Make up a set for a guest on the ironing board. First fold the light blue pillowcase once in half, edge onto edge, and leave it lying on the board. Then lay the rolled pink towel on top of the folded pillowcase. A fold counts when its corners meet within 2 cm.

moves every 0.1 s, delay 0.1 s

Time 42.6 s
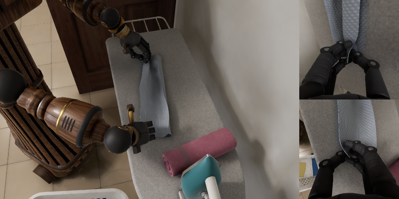C554 R496703361531578554593463500000t500492646i523499645m500509648r477498645e401641362 L495704455559580488420560508000t500507645i523498646m500490648r477502645e394659515

R505491500500499495500 L503493501501493500500
R511481501500498489500 L507485501500487501500
R517474501499498485500 L515475500
R522471501498499484500 L522468501499498502500
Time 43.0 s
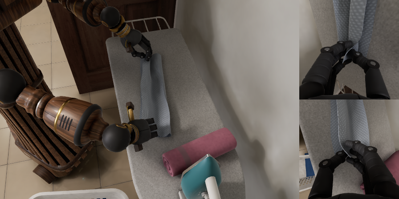C554 R501696361540574554587450503000t500492646i523499645m500509648r477498644e399642363 L498698455559580495420559498000t500507645i523500646m500490648r477502645e398660512

R525469501497500484500 L526465501498501503500
R526470502497500484500 L528467502498501503500
R532475501497500484500 L535472501
R537482500496500483500 L541478500
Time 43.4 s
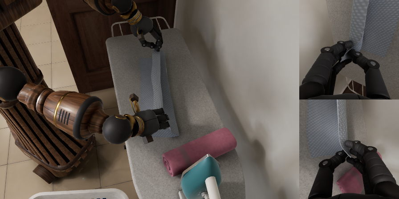C554 R511684362555566552574433505000t500492646i523499645m500509648r477498645e400642365 L509685455557582492418557498000t500507645i523500646m500490648r477502645e413657517

R538493500495500482500 L542490500500501503500
R535504501494501482500 L540502500499501505500
R528513502492501484500 L534513501499500506500
R518520502492501486500 L526521501500500506500
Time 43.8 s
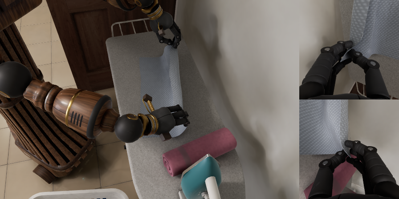C554 R528683362571553546555417512000t500492646i523499645m500509648r477498644e406635363 L527683455552585491415552498000t500507645i523500645m500490648r477502645e431654515

R505523501492501490500 L515524501
R496522499493501495500 L506523500500500501500
R494513500496500498500 L501514500
R497503500
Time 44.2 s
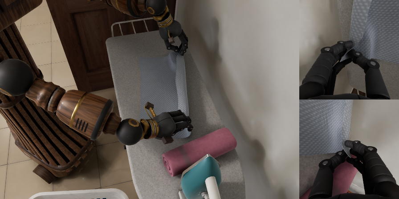C554 R530692362577549540544413521000t500492646i523499645m500509648r477498644e409632362 L533693455547588491412547498000t500507645i523500645m500490648r477502645e435655508

hold
hold
L500500501
hold
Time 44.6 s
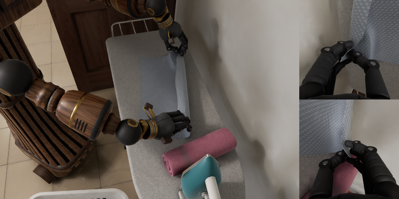C554 R530692362577549540544413521000t500492646i523499645m500509648r477498644e408632362 L533694455548587491412548498000t500507645i523500645m500490648r477502645e435655508

hold
hold
hold
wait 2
L503500500497502494500
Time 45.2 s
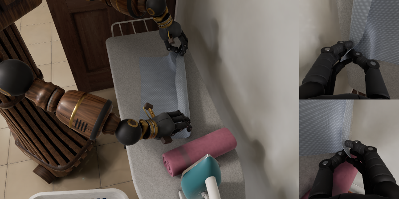C554 R530692362577549540544413521000t500492646i523499645m500509648r477498644e408632362 L533694455548587491412548498000t500507645i523500645m500490648r477502645e435655508

L507501501494505488500
L507502501492506487500
L507502501492506487500
L508502501492507486500
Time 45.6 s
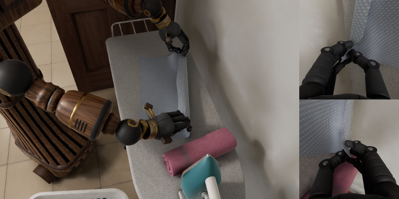C554 R530692362577549540544413521000t500492646i523499645m500509648r477498644e408632362 L536694455560578480420561499000t500507645i523500645m500490648r477502645e432654514

L508502500492507486500
L507503500493506487500
L506504500495506487500
L506505500495506487500
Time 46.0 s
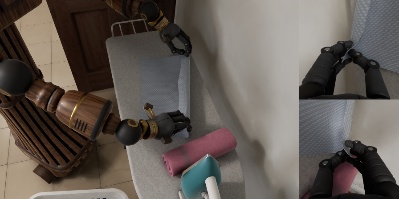C554 R530692362577549540544413521000t500492646i523499645m500509648r477498644e408632362 L540695455571562466434575499000t500507645i523500645m500491648r477502645e427652521

L506505500495506489500
L504503501497504493500
hold
hold
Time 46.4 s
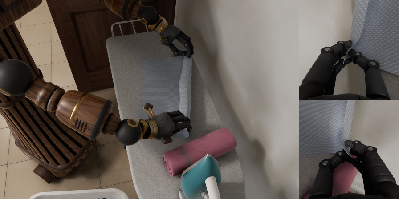C554 R530692362577549540544413521000t500492646i523499645m500509648r477498644e408632362 L542697455576550458444583499000t500507645i523500646m500491648r477502645e425652522

L499499500
hold
R499501500 L497500501
R496504501500500503500 L490501502501500500500
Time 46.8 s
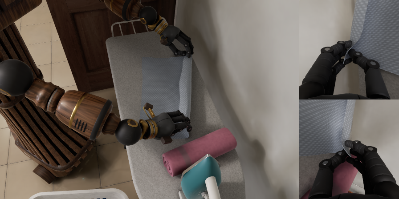C554 R530692362577549540544413521000t500492646i523499645m500509648r477498644e408632362 L542697455576550458444583499000t500507645i523500646m500491648r477502645e425652522

R492507501501501505500 L482501503502500500500
R488508501502500507500 L475502503502499501500
R485507501502499509500 L470502502502497502500
R484507500503499510500 L468502502502497502500
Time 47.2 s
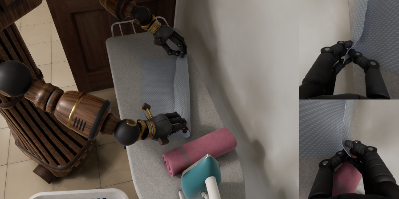C554 R526695363573555541552417519000t500492646i523499645m500509648r477498644e407634363 L533698456576552461443582500000t500507645i523500646m500491648r477502645e420652525

R484508500504499510500 L469503501501498502500
R483505500504500511500 L473503501502498504500
R480503500505501512500 L475502501502497506500
R478502500506501512500 L476501500502497507500
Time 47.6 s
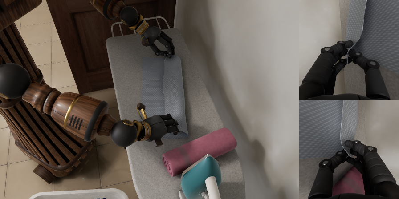C554 R518699363563563545565425515000t500492646i523499645m500509648r477498644e404638364 L520699457575557465439579500000t500507645i523499646m500491648r477502645e411651529

R478503500507500512500 L476502500502497507500
R479503499507500513500 L476502500502498506500
R480503499506501513500 L477502500502498506500
R483503500504501512500 L481503500503498508500
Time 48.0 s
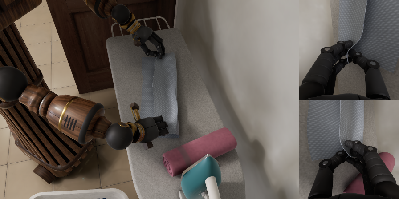C554 R508700363551569551578438507000t500492646i523499645m500509648r477498644e401641364 L510700457570565470432573499000t500507645i523500646m500491648r477502645e405651530

R486503500503501511500 L486504500503498508500
R488503500504502511500 L488505500502498508500
R489504500503502510500 L488505499502498507500
R492503499501500507500 L491504499501499505500
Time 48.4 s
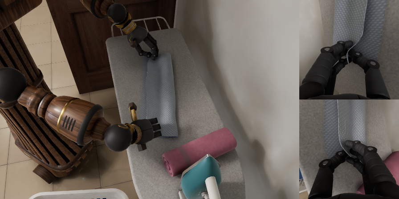C554 R502702363539575554588453501000t500492646i523499645m500509648r477498644e401641363 L502703457562575475423564500000t500507645i523500646m500491648r477502645e402652528

R495501500501500505500 L495502500500500503500
R497500500 L498501501500500502500
hold
hold
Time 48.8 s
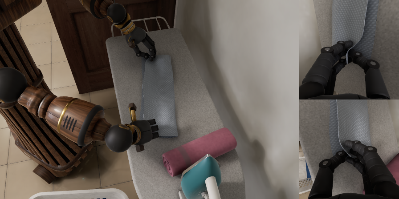C554 R500703363536576555590457500000t500492646i523499645m500509648r477498644e401640362 L501704457559577476421561499000t500507645i523500646m500491648r477502645e403652528

hold
hold
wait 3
R497500500 L498501500
R493501500 L497501500
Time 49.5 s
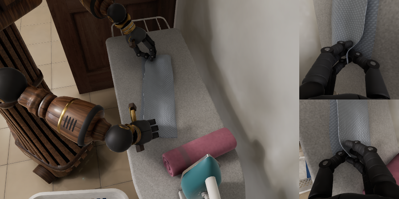C554 R500703363536576554590457500000t500492646i523499645m500509648r477498644e401641363 L501704457559577476421561499000t500507645i523500646m500491648r477502645e402652528

R493501500t500507496i500502500m500492497r500503501 L496500500502499501500t500497498i500498500m500506497r500497500
R495501500t500503498i500505501m500495498r500506502 L496498500503498503500t500500499i500495501m500503498r500493501
R496501499500499501500t500493499i500514501m500504498r500515502 L496498499503497504500t500508500i500487501m500496498r500485501
R496502500t500499499i500507501m500499498r500508501 L496498499503497504500t500504500i500493501m500501499r500491501
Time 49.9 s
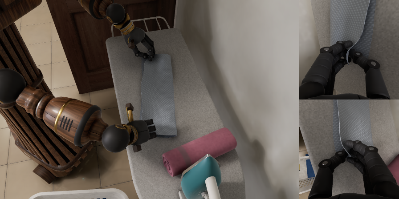C554 R497703363536576554590457500000t500491646i523502646m500509648r477501646e399642363 L499704457558579479419559500000t500507645i523497646m500490648r477498646e402653527

R496502500500500501500t500490499i500513501m500508498r500513501 L496498499504497503500t500512501i500488501m500494499r500485501
R495501500t500497500i500504501m500503500r500504501 L495498500504498503500t500505500i500495500m500497499r500495500
R491500497t500492500i500508500m500508500r500509500 L491498501502499502500t500507500i500492500m500492499r500492500
R487499495t500497500i500503500m500503500r500504500 L487498503t500503500i500496500r500497500
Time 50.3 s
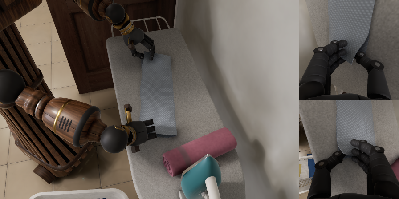C554 R496704362535576555591458501011t500485645i523513647m500514646r477513647e398643364 L497703457555583485417555500013t500516645i523486647m500486646r477486646e401656522

R486499494t500494500i500506500m500505500r500506500 L485499504t500505500i500495500m500492500r500495500
R486499494t500497500i500504500r500503500 L484499505t500504500i500496500m500493500r500496500
R486499493t500496500i500505500m500504500r500504500 L484498504t500504500
R485497492t500497500m500503500r500503500 L484496504t500504500i500496500m500496500r500496500
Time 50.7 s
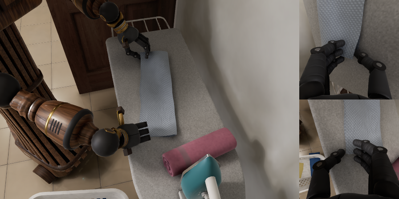C554 R489704360535576555591458501020t500480645i523518647m500518647r477518647e393648364 L491703459554583486416555500025t500520645i523481647m500477646r477481646e397654525

R483484490t500495500i500504500m500505500r500505500 L482484506t500504500i500496500m500499500r500496500
R482470488m500503500r500503500 L481471508t500505500i500495500r500495500
R487462489t500494500i500505500m500505500r500505500 L486463508t500505500i500495500m500499500r500496500
R494463491 L494463507i500497500r500497500
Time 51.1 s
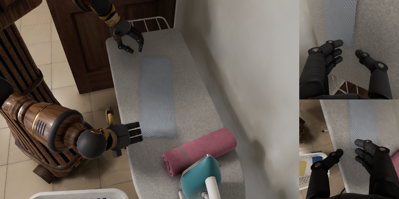C554 R482695355535576554591458501029t500476645i523522647m500522647r477522647e387652364 L483694461555583485417555499032t500525645i523477647m500475646r477477646e394649533

R499477494500500501500 L499477504t500502500
hold
L501499499
hold
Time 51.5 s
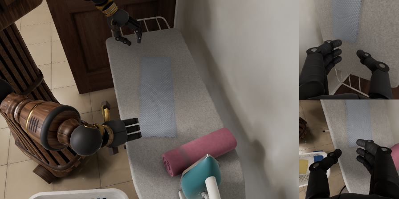C554 R482687353534577554591459501035t500473645i523526647m500525647r477525647e386652363 L482686463554583485416555499035t500527645i523475647m500474646r477475646e402641542

hold
hold
R501499501
L500500500
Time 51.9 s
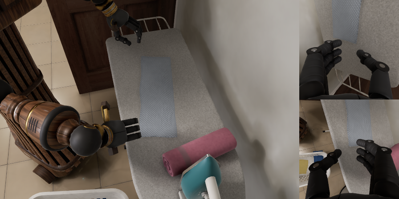C554 R481687353535577554591458501036t500472645i523526647m500526647r477526647e387652363 L482686463554583485416555500035t500527645i523475647m500474646r477474646e402641542

hold
hold
R495497497 L502498494499502500500t500501500i500499500m500499500r500499500
R490494493 L506496487499505500500t500504500i500496500m500496500r500496500
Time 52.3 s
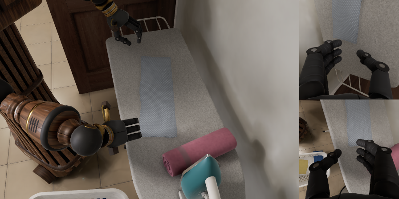C554 R481687353534576554591458501036t500472645i523526647m500526647r477526647e387652363 L482686462554583485416555500035t500527645i523474647m500474646r477474646e402641542

R483491487 L511493477501507500500
R477488482 L515490468502509500500t500504500i500496500r500496500
R472486477 L517487459503511500500t500505500i500495500m500495500r500495500
R469484474 L519485455504513499500m500496500
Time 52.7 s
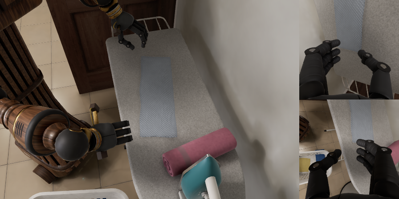C554 R473682347535577554591458501036t500472645i523526647m500526647r477526647e382654359 L488682451552583480417555511043t500531645i523471647m500471646r477470646e402652529

R468483475 L520485453503513499500t500507500i500494500m500493500r500494500
R468482476 L521485454503513500500t500504500i500497500m500497500r500497500
R468483476 L521486455503514500500t500508500i500493500m500493500r500493500
R468483475 L521486455503514500500t500504500i500496500m500497500r500496500
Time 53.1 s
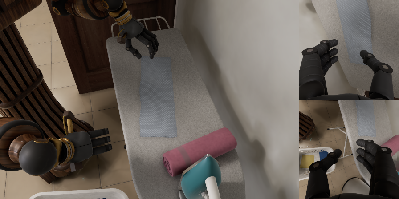C554 R457674334535577554591458501036t500472645i523526647m500526647r477526647e368656346 L498675428547584473422554532055t500537645i523465647m500465646r477465646e409666488

R469482475 L520485455503513500500t500508500i500492500m500492500r500492500
R469483475 L520485454503513500500t500503500i500497500m500497500r500497500
R471485477 L521486455503514501500t500509500i500492500m500491500r500492500
R475486481 L521486455502514501500t500504500i500497500m500496500r500497500
